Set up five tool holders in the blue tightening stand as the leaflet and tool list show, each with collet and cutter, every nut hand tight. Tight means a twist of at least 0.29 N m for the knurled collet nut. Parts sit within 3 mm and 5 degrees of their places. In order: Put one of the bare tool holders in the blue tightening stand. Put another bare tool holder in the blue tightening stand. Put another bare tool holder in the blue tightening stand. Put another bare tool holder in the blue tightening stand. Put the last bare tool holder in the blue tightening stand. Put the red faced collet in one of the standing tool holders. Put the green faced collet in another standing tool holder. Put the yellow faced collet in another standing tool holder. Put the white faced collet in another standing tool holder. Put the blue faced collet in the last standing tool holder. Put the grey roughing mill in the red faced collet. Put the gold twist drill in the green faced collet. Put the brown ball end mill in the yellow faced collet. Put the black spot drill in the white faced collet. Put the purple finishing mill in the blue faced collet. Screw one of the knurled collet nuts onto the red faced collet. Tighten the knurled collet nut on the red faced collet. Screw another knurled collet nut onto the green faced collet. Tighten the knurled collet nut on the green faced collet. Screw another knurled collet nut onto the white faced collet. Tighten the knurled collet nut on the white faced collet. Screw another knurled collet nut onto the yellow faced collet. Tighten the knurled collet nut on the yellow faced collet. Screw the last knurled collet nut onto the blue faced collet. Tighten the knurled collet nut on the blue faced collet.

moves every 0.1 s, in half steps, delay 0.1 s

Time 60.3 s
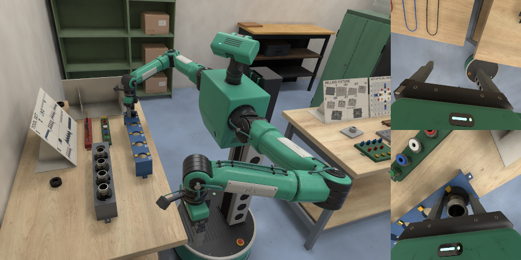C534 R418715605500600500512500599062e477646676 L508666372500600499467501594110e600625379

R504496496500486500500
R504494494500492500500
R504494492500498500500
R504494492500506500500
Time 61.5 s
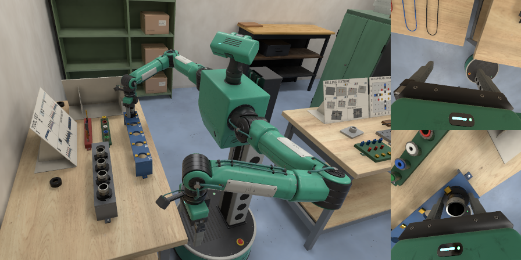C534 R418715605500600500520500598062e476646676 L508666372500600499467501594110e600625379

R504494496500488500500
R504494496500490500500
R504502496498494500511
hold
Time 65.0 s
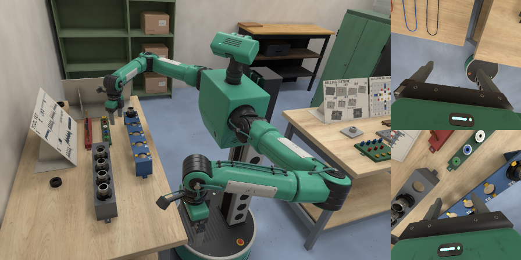C534 R409694550500600501526499597073e440641637 L508666372500600499467501594110e600625379

R483496393498508502500
R483496393500508502500e467494392
R483494395500506502500e473494391
R483496395498506500500e481498395
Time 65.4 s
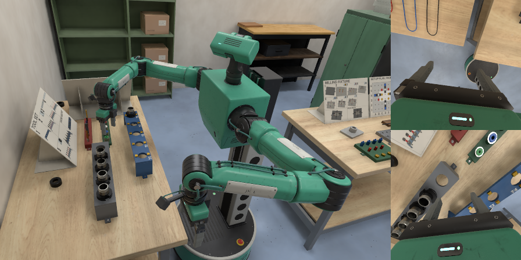C534 R405694526500600501531499595073e431640615 L508666372500600499467501594110e600625379

R485506401498506500500e487502395
R486514413498506502500
R491524445498504502500
R495532480
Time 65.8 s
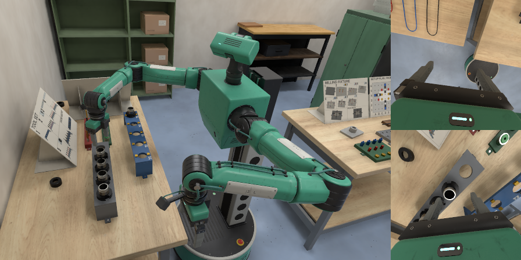C534 R401695504500600500536500593073e428640593 L508666372500600499467501594110e600625379

R498526500
R502516502
R502508502
R502504502
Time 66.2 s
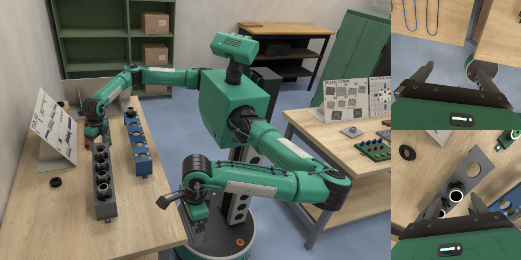C534 R401700501500600500536500593073e428643590 L508666372500600499467501594110e600625379

R502500502500502500500
hold
hold
hold
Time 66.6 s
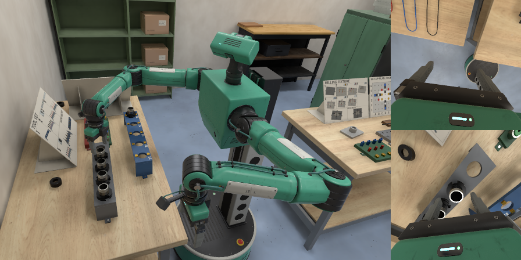C534 R401701501500600500537500593073e428643590 L508666372500600499467501594110e600625379

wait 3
R500498504
hold
R502498504
hold
hold
R504506502
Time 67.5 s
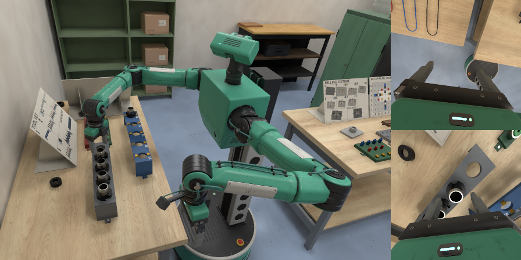C534 R401701501500600500537500593073e428643591 L508666372500600499467501594110e600625379

R504518502
R504536502
R502550502
R502550502
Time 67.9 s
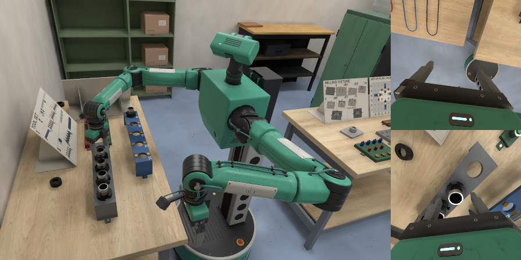C534 R401705501500600500537500593073e428645590 L508666372500600499467501594110e600625379

R502540502
R502526502
R502516502
hold
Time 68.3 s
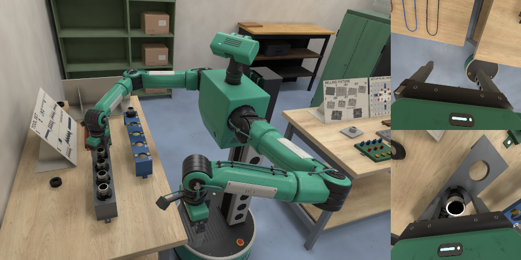C534 R401714501500600500537500593073e429650590 L508666372500600499467501594110e600625379

hold
R502498504500500500460
R502498504500500500460
R500498502500500500460
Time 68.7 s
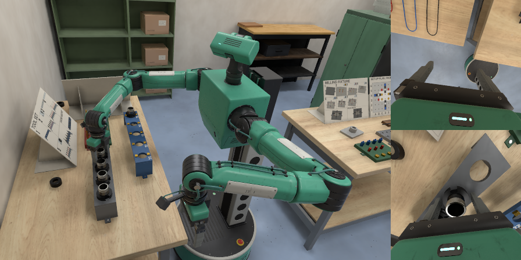C534 R401715501500600500537500593072e429651590 L508666372500600499467501594110e600625379

R500498502500500500490
R500498502500500500490
R500498502500500500490
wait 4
R502482502500496500500
R502460502500494500500
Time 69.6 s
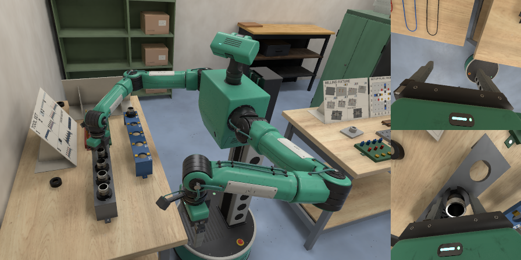C534 R401715501500600500537500593063e429651590 L508666372500600499467501594110e600625379

R500422502498488500500
R502386504498484502500
R506374506500480502500
R507382516500480500500
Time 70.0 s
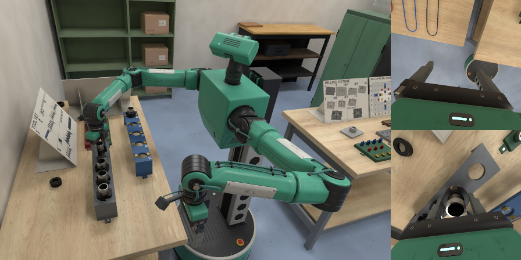C534 R401703501500600500529500596063e428644591 L507666372500600499467501594110e600626379

R514416549500480500500
R524448583500480500500
R531474606500480500500
R534484612500480500500
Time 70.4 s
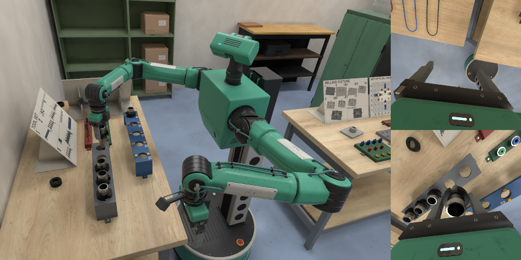C534 R404685510500600500514500599063e429636600 L507666371500600499467501594110e600625379

R536490612500482500500e525498607
R537490608500482500500e531498606
R535490608500480500500e537500604
R535490610500480500500e543506602
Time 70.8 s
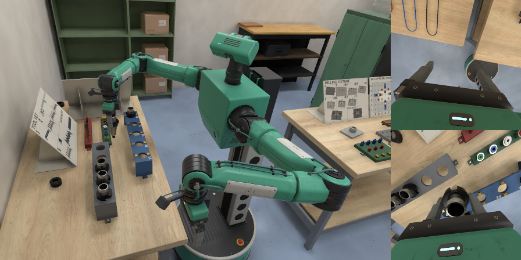C534 R411684533500600500500500600063e434636624 L507666372500600499467501594110e600626379

R534492612500480500500e549506599
R535492610500480500500e555502595
R535490610500480500500e563502595
R535492610500480500500
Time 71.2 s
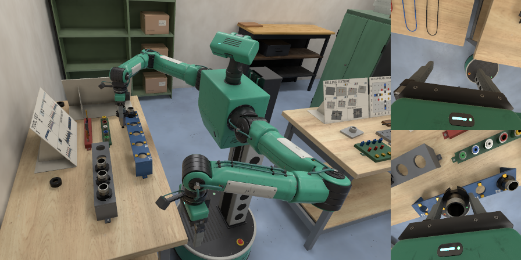C534 R418684556499600500485500599063e445637646 L507666372500600499467501594110e600626379

R533498604500482500500
R529510592502484498500
R519520559502486498500
R511528527500490500500
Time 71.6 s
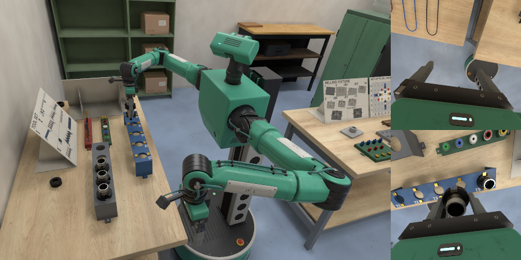C534 R425685578500600500472500596063e460639664 L508666372500600499467501594110e600625379

R504522506
R502510500
R504500500
R504496502
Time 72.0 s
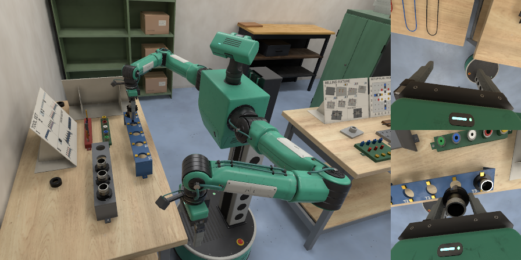C534 R426691581500600500467500595063e463641667 L507666372500600499467501594110e600625379

hold
hold
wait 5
R504492498
hold
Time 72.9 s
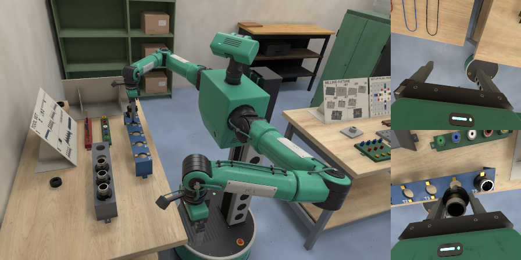C534 R426692581500600500468500595063e463642667 L507666372500600499467501594110e600625379

hold
hold
R504504500
R504518500500502500500
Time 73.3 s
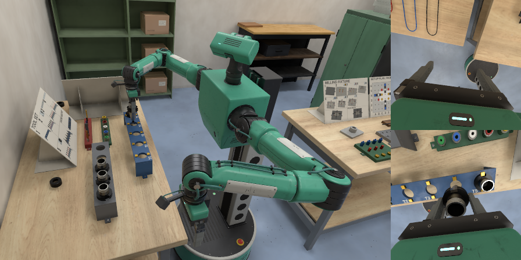C534 R426692581500600500467500595063e463642667 L507666372500600499467501594110e600625379

R504540500
R504558498e494512494
R504566500e496514496
R504560500e496516496
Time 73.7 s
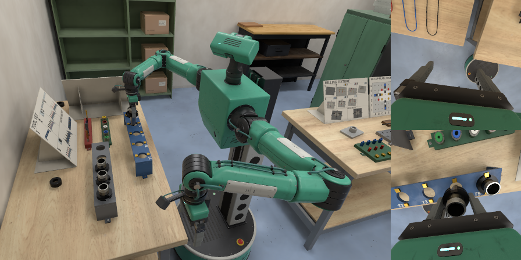C534 R426702581500600500468500595063e463644666 L507666372500600499467501594110e600625379

R504544500e494510494
R504526500
R502514500
R502510500
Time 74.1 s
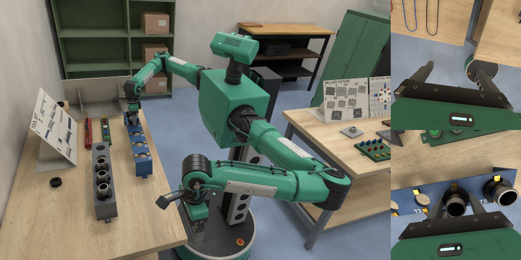C534 R426713581500600500468500595063e462647666 L507666372500600499467501594110e600625379

R504504498
hold
hold
R504500498500500500511
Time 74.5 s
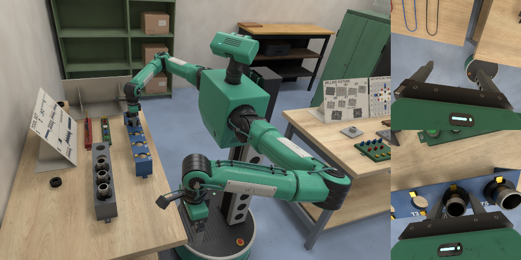C534 R426716581500600500468500595063e462647666 L507666372500600499467501594110e599625379

hold
hold
hold
R500496502
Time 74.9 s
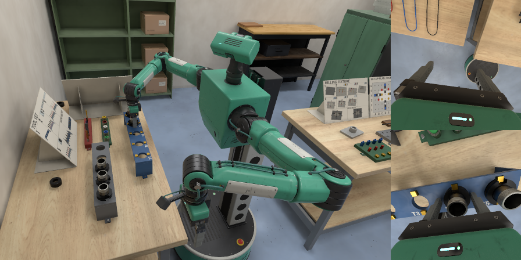C534 R427716580500600500468500595074e462647666 L508666372500600499467501594110e600625379

R502482502
R502464502
R502436502
R500414496500498500500
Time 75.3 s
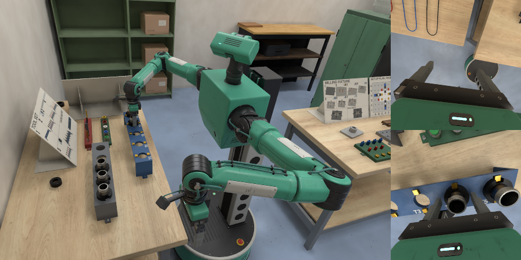C534 R426712581500600500468500595074e462647666 L508666372500600499467501594110e600625379

R496420466500492500500
R489440433500486500500
R483468409500484500500e430486422
R481486399500486500500
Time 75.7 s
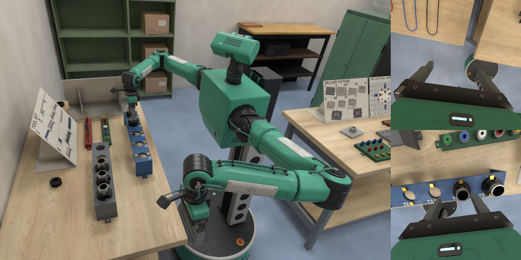C534 R425696573500600500463500593074e457643661 L508666372500600499467501594110e600625379

R483496397500486500500
R483496395500484500500
R483496397500484500500
R481496395498486500500
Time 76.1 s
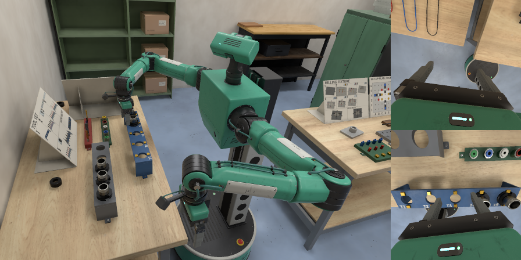C534 R421695551500600501453499588074e442642641 L508666372500600499467501594110e599625379

R481496395498486500500e457496398
R481496395498486502500e463490394
R483496397498484502500
R483496397498484502500
